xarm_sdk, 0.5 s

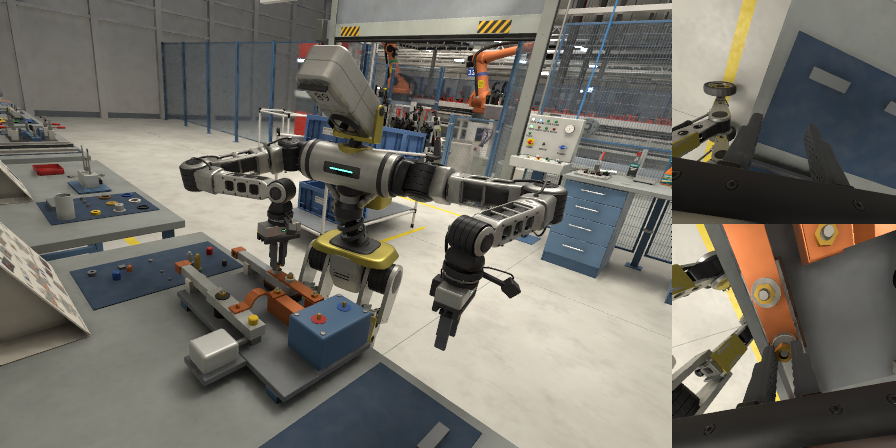R 277 -82 117, 0 0 -100, 94 -33 0, 16. L 389 413 167, 0 0 -100, 100 -9 0, 45. Base. Camera 1031 489 588, -83 -44 -34, -50 86 10
right.set_servo_cartesian([276.5, -82.2, 117.3, 179.8, 0.1, 70.9])
right.set_gripper_position(124)
left.set_servo_cartesian([389.0, 413.4, 167.3, -179.8, 0.1, 84.7])
left.set_gripper_position(352)
base.move(0.0, 0.0, 0.0)

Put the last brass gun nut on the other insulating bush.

right.set_servo_cartesian([275.9, -82.3, 114.0, 180.2, 0.0, 31.0])
right.set_gripper_position(0)
left.set_servo_cartesian([389.0, 413.4, 167.3, -179.8, 0.2, 84.7])
base.move(0.1, 0.0, 0.0)
